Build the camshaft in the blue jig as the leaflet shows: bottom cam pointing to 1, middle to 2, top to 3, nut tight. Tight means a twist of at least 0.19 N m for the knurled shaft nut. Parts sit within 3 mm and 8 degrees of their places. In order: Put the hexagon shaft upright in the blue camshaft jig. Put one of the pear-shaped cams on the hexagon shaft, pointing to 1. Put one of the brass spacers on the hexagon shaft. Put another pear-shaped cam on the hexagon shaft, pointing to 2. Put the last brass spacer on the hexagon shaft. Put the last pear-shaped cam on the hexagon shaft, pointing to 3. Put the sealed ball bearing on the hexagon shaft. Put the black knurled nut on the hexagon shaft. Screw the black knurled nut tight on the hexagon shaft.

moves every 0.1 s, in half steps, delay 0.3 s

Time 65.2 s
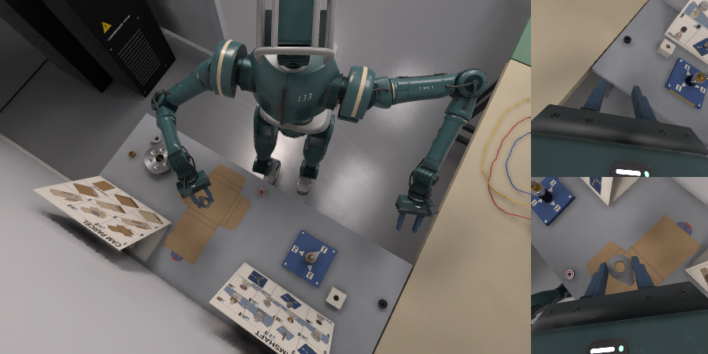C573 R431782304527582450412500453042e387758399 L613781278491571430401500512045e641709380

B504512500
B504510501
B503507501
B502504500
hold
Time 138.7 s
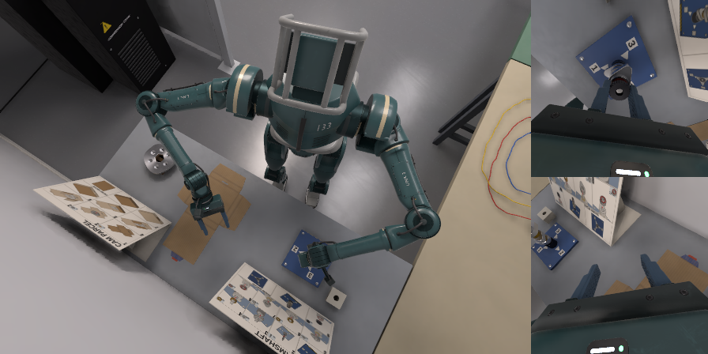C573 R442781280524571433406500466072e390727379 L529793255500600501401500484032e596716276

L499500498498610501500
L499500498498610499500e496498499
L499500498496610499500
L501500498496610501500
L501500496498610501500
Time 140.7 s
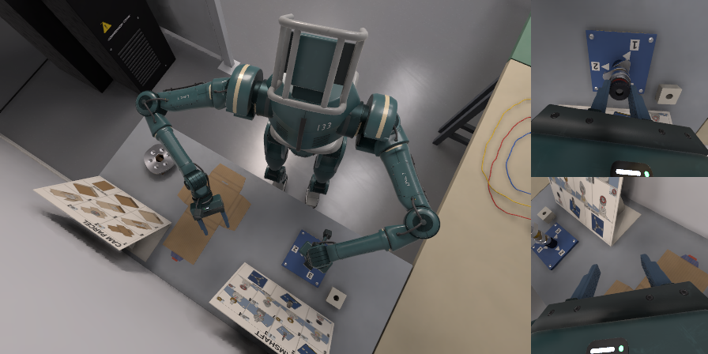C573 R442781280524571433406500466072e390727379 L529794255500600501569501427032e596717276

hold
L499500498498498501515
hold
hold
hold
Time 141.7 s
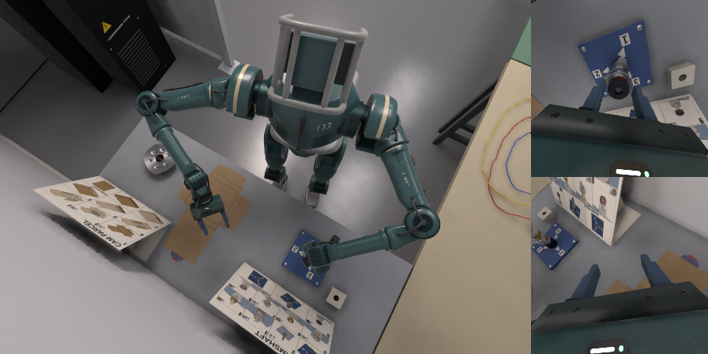C573 R442781280524571433406500466072e390727379 L529794254500600500551500414047e596718276

L501502502502390499500
L500500500500390500500e502494501
L500500500500392500500
L500500500502392499500
L500500500502390501500
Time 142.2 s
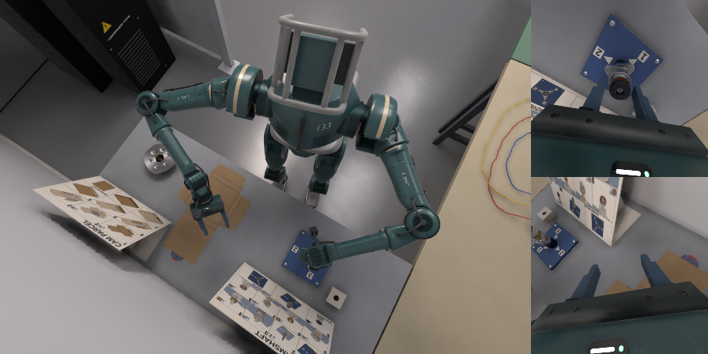C573 R442781280524571433406500466072e390727379 L529794254500600500600500496047e596717276

L500500500500390500500e500496500
L500500500500390500500
L500500500500390500500
L500500500500390500500e502496501
L500500500500390500500
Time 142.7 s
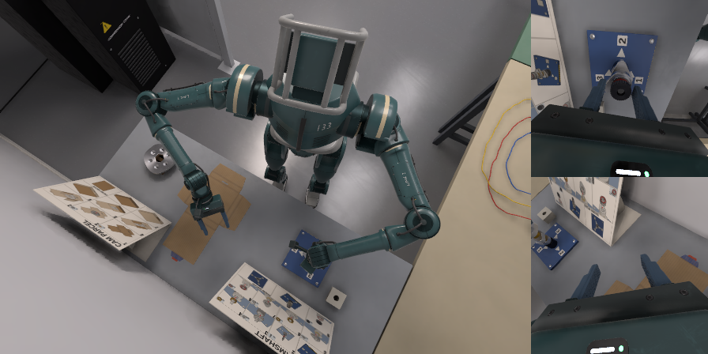C573 R442781280524571433406500466072e390727379 L529794254500600500556500583047e596717276

L500498500502392501500
L500500500502392501500
L500500500500390500500e500494500
L500500500499390498500
L500500500500390500500
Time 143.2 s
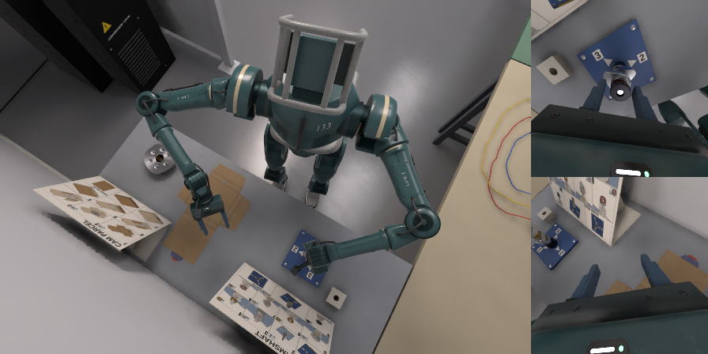C573 R442781280524571433406500466072e390727379 L529793254500600500458499591047e596717276

L500502500502392499500
L500500500502390499500e496498499
L498500501500390500500
L500500500500390500500
L500500500501392502500e500496500
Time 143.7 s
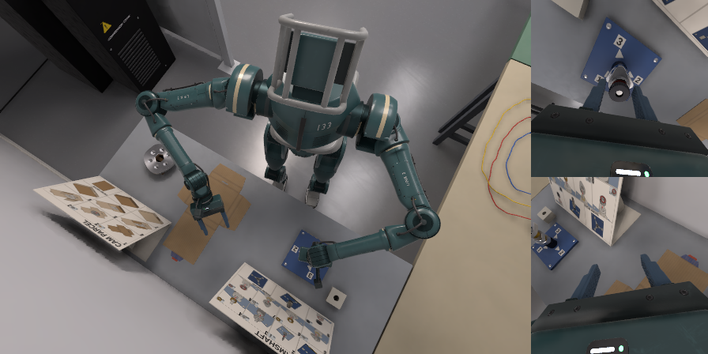C573 R442781280524571433406500466072e390726379 L529794254500600500401500511047e596716276

L500500500501390502500
L500498500502390499500
L500500500502392499500
L500500500502398499500e496496499
L500500500500436500500
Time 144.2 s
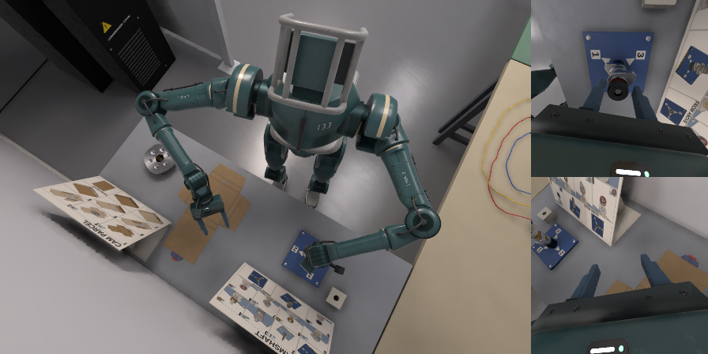C573 R442781280524571433406500466072e390726379 L529794254500600500440499420047e596715276

L499500498500476500500
L500500500
hold
L500500500500502500460
L500500500500502500460
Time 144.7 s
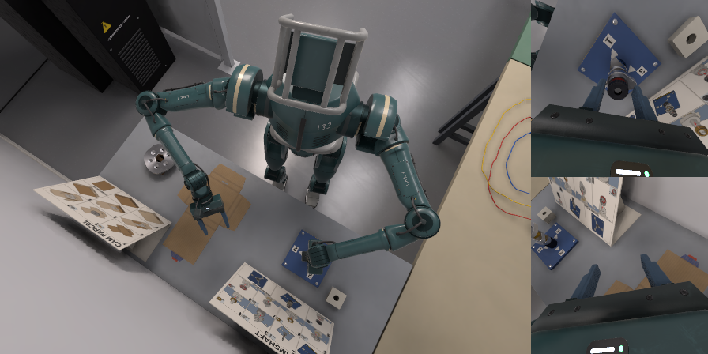C573 R442781280524571433406500466072e390727379 L529794254500600500496500400047e596715276

L500500500500500500460
L500500500500500500465
hold
hold
L502500499500508500500
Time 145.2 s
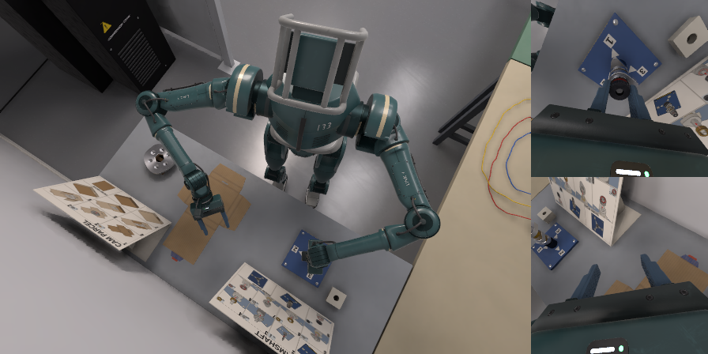C573 R442781280524571433406500466072e390727379 L529794254500600500495500400032e596715276

L502500499498546501500
L499500498498586501500
L499500498498606499500
L499500498498608499500
L501500498498610501500e500498500
L501500498498610501500
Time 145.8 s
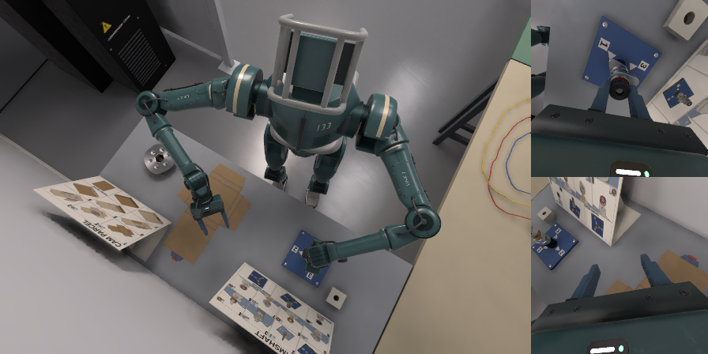C573 R442781280524571433406500466072e390727379 L529794255499600500462500407032e596716276

L499500498498610501500
L499500496496610499500
L499500496496610501500
L499500498498610501500e502496501
L499500498498610501500
